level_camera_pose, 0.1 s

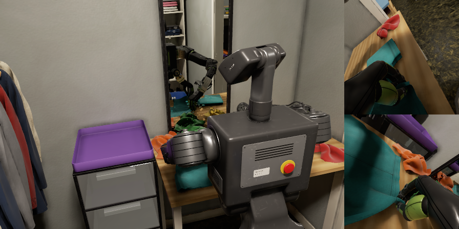R 232 739 1292, -9 100 1, -99 -9 9, 0, tips 16 43 122, 21 57 125, 5 56 124, -13 52 122, -28 54 109. L 342 726 1035, -5 100 -2, -92 -5 -39, 0, tips 17 -44 122, 22 -59 125, 4 -59 125, -12 -55 122, -27 -56 109. Base. Camera 1580, -2 40 92, 100 6 0
R558685573491600501401491509000t500500500i500500500m500500500r500500500l500500500 L586682509495600498408495461000t500500500i500500500m500500500r500500500l500500500 B500500500

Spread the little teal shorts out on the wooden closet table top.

R558683573t503528485i499481492m500492497r500499500 L585680509495600498408495461000t503475486i498518492m501508496l500501500
